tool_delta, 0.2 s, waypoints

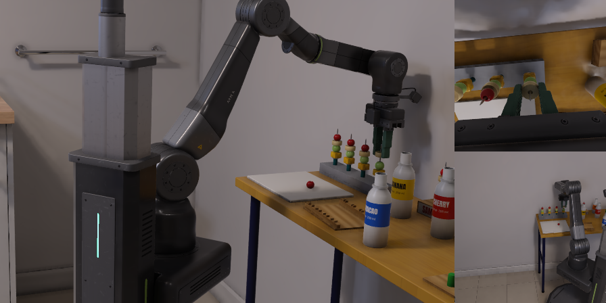R 419 417 1903, 0 100 -1, 41 -1 -91, 26. Base. Camera 1352, 1 22 98, 100 -4 0

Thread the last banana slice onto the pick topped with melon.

R500500511500500500494 B500500500
